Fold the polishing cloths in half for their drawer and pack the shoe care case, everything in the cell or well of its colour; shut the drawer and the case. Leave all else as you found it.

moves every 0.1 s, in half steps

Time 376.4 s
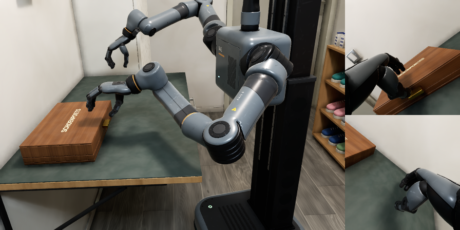C525 R433585585500600501400500499041t516518623i526575624m506575625r485576621e535530636 L434597485450586499586550501052t516488623i527419625m506419625r484419621e527592411

hold
hold
hold
L509488496t500505500i501494500m500495500r499494500
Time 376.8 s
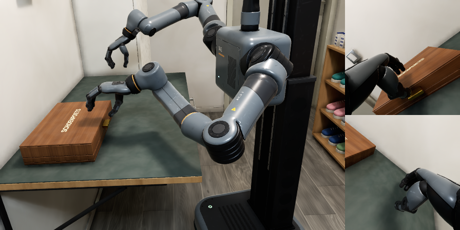C525 R433585585500600501400500499041t516518623i526575624m506575625r485576621e535530636 L434597485450586499586550501052t516488623i527419625m506419625r484419621e527592412

L517474490t500511500i501489500m500489500r499489500
L525462482501500498500t500516500i501486500m500484500r499484500
L533454469500502494500t501513501i501486500m500486500r499486500
L535458445498504483500t500509500i501492500m500491500
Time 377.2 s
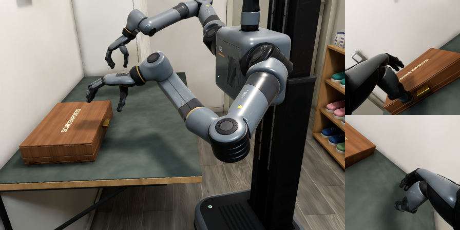C525 R433585586500600501400500499041t516518623i526575624m506575625r485576621e535530636 L441589480453588500588547500085t517504624i528402625m506402625r483402621e530588408

L534466426498506475500i500496500e545444448
L532470418497508472500t500502500i500499500
L530474417497508472500
L530478419498506470500
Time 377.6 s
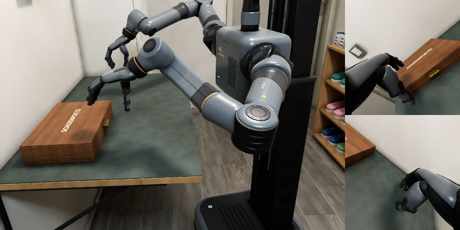C525 R433585585500600501400500499041t516518623i526575624m506575625r485576621e535530636 L448583461472596500596528494090t517507624i528400625m506400625r483400621e541576397

L532478419498506470500
L529478421499506473500
L525482428498506475500
L520486441499506479500
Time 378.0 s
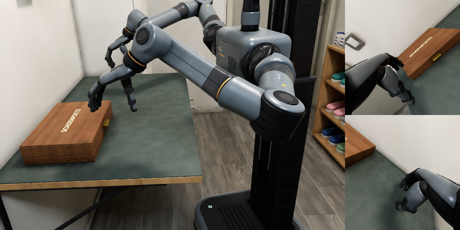C525 R433585585500600501400500499041t516518623i526575624m506575625r485576621e535530636 L455579445491600500599509489090t517507624i528400625m506400625r483400621e551567392

L514490454498504483500
L511492468499502487500
L508494479500502494500
L503498488
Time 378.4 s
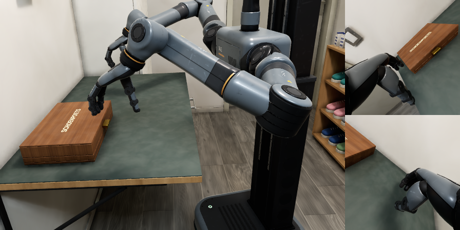C525 R433585585500600501400500499041t516518623i526575624m506575625r485576621e535530636 L458577438499600500599501487090t517507624i528400625m506400625r483400621e554564391

hold
hold
hold
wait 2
L502500501501500498500
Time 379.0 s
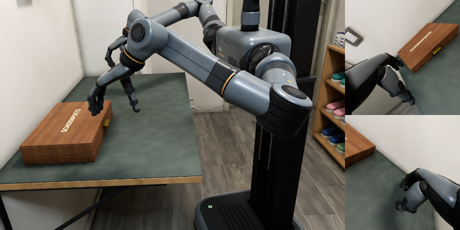C525 R433585585500600501400500499041t516518623i526575624m506575625r485576621e535530636 L458577438499600500599501487090t517507624i528400625m506400625r483400621e554564391

hold
hold
hold
hold
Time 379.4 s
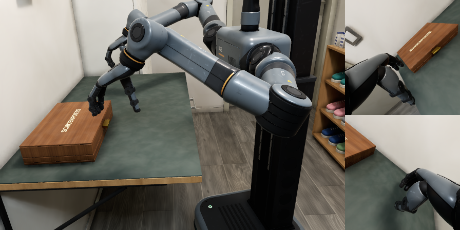C525 R433585585500600501400500499041t516518623i526575624m506575625r485576621e535530636 L458577438500600500599500487090t517507624i528400625m506400625r483400621e554564391

hold
hold
hold
hold
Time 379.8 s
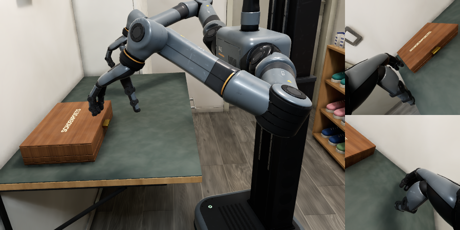C525 R433585585500600501400500499041t516518623i526575624m506575625r485576621e535530636 L458577438500600500599500487090t517507624i528400625m506400625r483400621e554564391

done
